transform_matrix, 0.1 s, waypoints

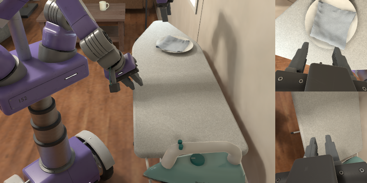R 463 148 1035, 9 58 -81, 61 61 50, 21. L 177 676 1047, 8 23 -97, 42 -89 -17, 56. Camera 954 -361 1533, -55 58 -60, 73 69 0
right matrix: -0.784 0.614 0.086 0.463 0.543 0.612 0.576 0.148 0.301 0.498 -0.813 1.035; gripper: 0.021
left matrix: 0.903 0.422 0.081 0.177 0.395 -0.890 0.227 0.676 0.168 -0.173 -0.970 1.047; gripper: 0.056

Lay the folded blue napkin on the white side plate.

done
